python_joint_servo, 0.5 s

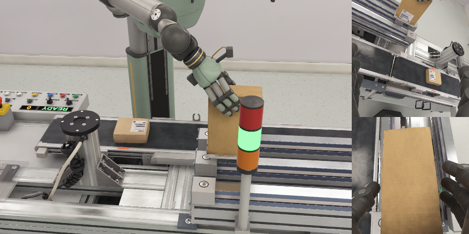R joints 124 36 -142 53 -21 52 -172, 796 -336 301, 47 49 -73, 71 -70 0, 81, tips 0 -51 145, 23 49 147, 0 49 147, -23 49 147. L joints 95 64 -41 132 -68 16 -119, 461 106 444, 49 -72 -49, -58 -69 43, 126, tips 0 76 145, 23 -74 147, 0 -74 147, -23 -74 147. Torso joints 741. Camera 1530 -1091 931, -67 50 -55, 62 79 -3
right.servo_j([2.158, 0.624, -2.486, 0.931, -0.375, 0.909, -2.999])
right.gripper.move(0.081)
right.move_thumb(0.000, -0.051, 0.145)
right.move_index(0.023, 0.049, 0.147)
right.move_middle(0.000, 0.049, 0.147)
right.move_ring(-0.023, 0.049, 0.147)
left.servo_j([1.652, 1.108, -0.710, 2.312, -1.191, 0.280, -2.085])
left.gripper.move(0.126)
left.move_thumb(0.000, 0.076, 0.145)
left.move_index(0.023, -0.074, 0.147)
left.move_middle(0.000, -0.074, 0.147)
left.move_ring(-0.023, -0.074, 0.147)
torso.move(0.741)

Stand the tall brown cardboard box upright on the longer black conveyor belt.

right.servo_j([2.148, 0.624, -2.482, 0.931, -0.368, 0.900, -2.997])
right.gripper.move(0.068)
right.move_thumb(0.000, -0.042, 0.145)
right.move_index(0.023, 0.041, 0.147)
right.move_middle(0.000, 0.041, 0.147)
right.move_ring(-0.023, 0.041, 0.147)
